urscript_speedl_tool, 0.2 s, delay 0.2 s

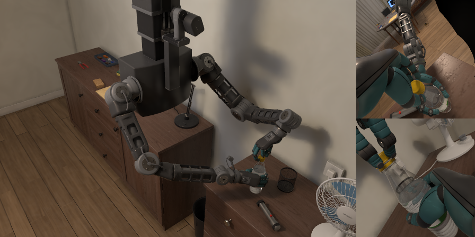R 397 1146 1177, 63 35 70, 74 0 -67, 37, tips 15 21 123, 21 71 124, 5 75 124, -13 80 121. L 386 1030 1166, -1 100 -1, 93 1 36, 36, tips 16 -20 124, 25 -70 125, 4 -72 125, -10 -42 57. Base. Camera 2107, 0 57 82, 100 0 0

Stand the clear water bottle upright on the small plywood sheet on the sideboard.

speedl(in_tool([0.000, 0.000, 0.000, 0.00, 0.00, 0.00]), a=5) # right
rq_move(195) # right
set_thumb([0.000, 0.000, 0.000]) # right
set_index([0.000, 0.000, 0.000]) # right
set_middle([0.000, 0.000, 0.000]) # right
set_ring([0.000, 0.000, 0.000]) # right
speedl(in_tool([0.000, 0.000, 0.000, 0.00, 0.00, 0.00]), a=5) # left
rq_move(87) # left
set_thumb([-0.001, -0.005, 0.001]) # left
set_index([0.000, 0.000, 0.000]) # left
set_middle([0.001, 0.005, 0.001]) # left
set_ring([0.000, -0.003, 0.007]) # left
set_base([0.000, 0.000, 0.00])
